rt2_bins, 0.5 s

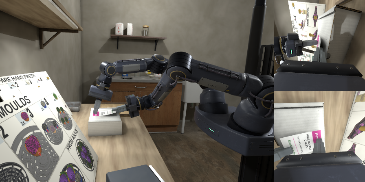R 729 -82 86, 28 2 -96, 96 8 28, 0. L 634 -92 86, 97 9 -24, -24 -2 -97, 0. Base. Camera 629 807 346, -12 -98 -17, -99 11 3

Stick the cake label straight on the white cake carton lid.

0 128 128 126 128 128 128 254 128 128 129 128 128 128 236 128 128 128
